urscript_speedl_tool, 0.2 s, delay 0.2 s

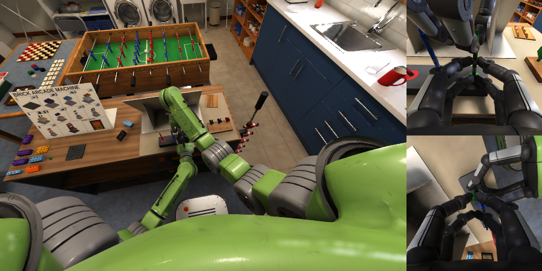R -135 664 414, 0 100 0, -21 0 -98, 1, tips 18 -8 147, 18 9 147, -18 6 146, -18 -5 146. L -116 720 401, -17 34 92, 98 0 19, 3, tips 18 10 147, 18 -9 147, -18 -7 146, -18 6 146. Base. Camera 1550, 0 87 49, 100 0 0

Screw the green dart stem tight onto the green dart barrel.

speedl(in_tool([0.008, -0.040, 0.000, 0.00, 0.01, 2.25]), a=5) # right
rq_move(255) # right
set_thumb([0.000, 0.000, 0.000]) # right
set_index([0.000, 0.000, 0.000]) # right
set_middle([0.000, 0.000, 0.000]) # right
set_ring([0.000, 0.000, 0.000]) # right
speedl(in_tool([0.000, 0.000, 0.000, 0.00, 0.00, 0.00]), a=5) # left
rq_move(255) # left
set_thumb([0.000, 0.000, 0.000]) # left
set_index([0.000, 0.000, 0.000]) # left
set_middle([0.000, 0.000, 0.000]) # left
set_ring([0.000, 0.000, 0.000]) # left
set_base([0.000, 0.000, 0.00])
